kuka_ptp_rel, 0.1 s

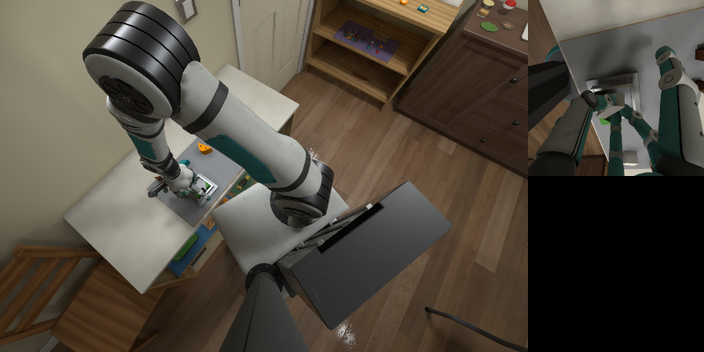R joints -39 36 123 2 24 82, 374 262 88, -5 -2 -100, 71 -70 -2, 11, tips 0 -14 146, 89 -29 145, 7 11 146, -8 11 147, -89 -29 145. Torso joints 756. Camera -12 158 895, 30 -20 -93, -55 -83 0

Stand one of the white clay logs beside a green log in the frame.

PTP_REL {A1 0.05, A2 0.67, A3 -0.16, A4 -0.23, A5 -0.45, A6 -0.30}
GRIP(0.2)
